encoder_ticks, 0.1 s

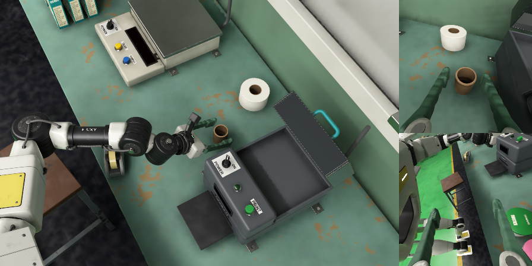R joints 116 73 -57 144 -43 30 -74, 379 -132 208, -4 86 -51, 98 -6 -19, 124. L joints 95 66 -61 106 -33 -42 -78, 772 469 52, 86 9 -50, 10 -100 0, 74. Torso joints 296. Camera 368 -54 1248, 25 41 -88, 87 -49 3
3369,2874,1396,3684,1563,2384,1201,124,3126,2803,1349,3252,1673,1567,1161,74,296

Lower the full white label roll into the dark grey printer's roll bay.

3370,2875,1397,3684,1564,2385,1201,124,3177,2811,1351,3270,1595,1570,1216,74,295
